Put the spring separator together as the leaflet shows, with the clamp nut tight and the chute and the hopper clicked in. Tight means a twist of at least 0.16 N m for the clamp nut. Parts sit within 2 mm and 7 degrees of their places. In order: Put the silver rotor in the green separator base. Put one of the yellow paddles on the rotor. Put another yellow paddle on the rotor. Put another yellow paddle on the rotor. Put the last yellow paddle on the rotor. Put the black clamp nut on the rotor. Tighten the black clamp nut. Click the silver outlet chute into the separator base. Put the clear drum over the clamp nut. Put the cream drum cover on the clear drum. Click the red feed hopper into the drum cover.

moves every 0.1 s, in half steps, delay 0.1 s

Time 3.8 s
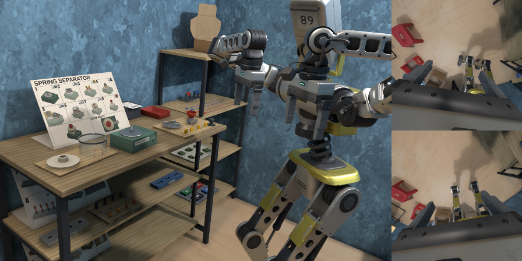C519 R540572507500600500469500595110e518533574 L565565442500600500469500595110e634515432

B558500499
B562500500
B564500500
B563500499
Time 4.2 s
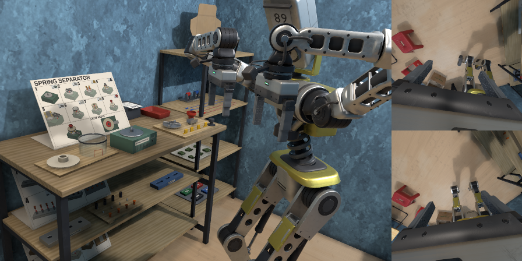C519 R515572499500600500469500595110e493533566 L540565434500600500469500595110e609515423

R500500500 B559500499
B552500499
B544500500
B534500500
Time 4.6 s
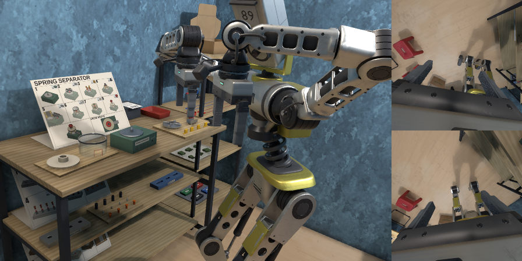C519 R491572491500600500469500595110e471533559 L516566427500600500469500595110e586514416

B522500500
B510500499
B502500496
B500500489
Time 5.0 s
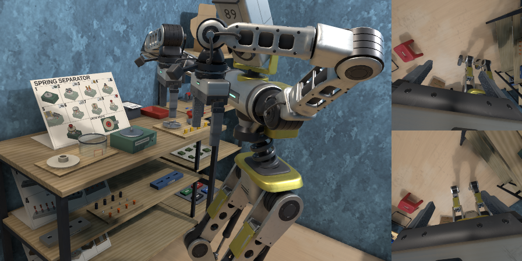C519 R483572489500600500469500595110e465533557 L508566424500600500469500595110e580514414

B501500479
L496500502 B503500468
R498500501 B505500459
R499500503 B506500451
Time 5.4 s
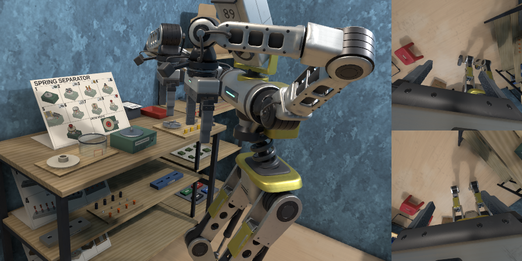C519 R480572495500600500477500597110e467533565 L500565428500600500477500597110e568514413

B506499444
B506499437
L499500503 B506500431
B506500426
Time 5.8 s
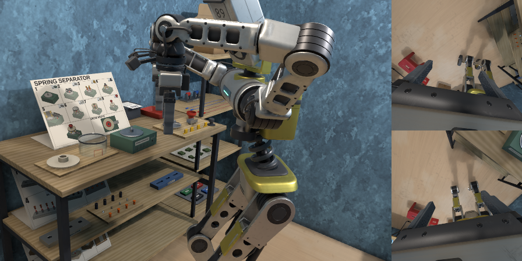C519 R473572509500600500494500600110e474533582 L481565440500600500494500600110e544514413

R500500500 B507499423
B507499421
B507500420
B507500420
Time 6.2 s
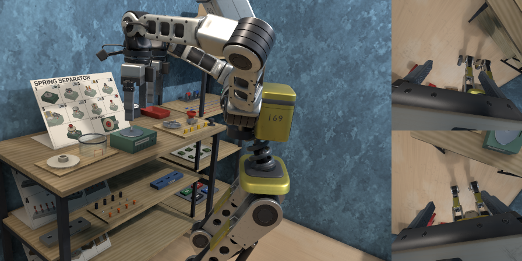C519 R469572530500600500518500598110e486533600 L460565461500600500518500598110e515514419

B507499422
B507499424
B506500428
B506500433
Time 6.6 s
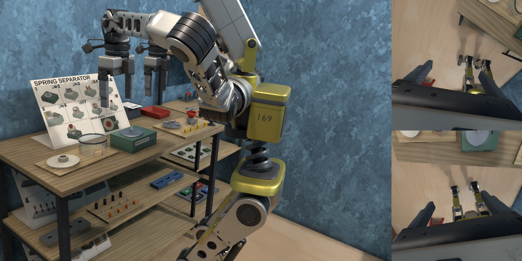C519 R469572550500600500540500591110e502533615 L445565486500600500541500591110e488514432

B505500440
B505500447
B504500455
L501500497 B503500463
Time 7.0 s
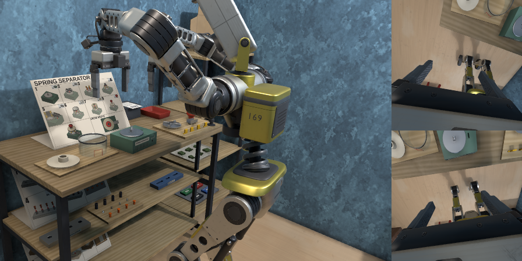C519 R472572564500600500554500584110e513533621 L437565504500600500555500584110e475514442

B502500472
B502500482
R499500498 L499500498 B501500492
hold
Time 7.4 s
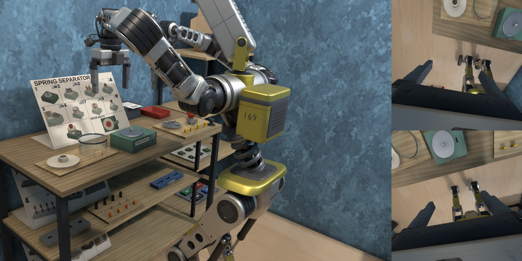C519 R474572572500600500562500578110e521533625 L435565515500600500562500578110e466514450

hold
hold
L500500500
hold
hold
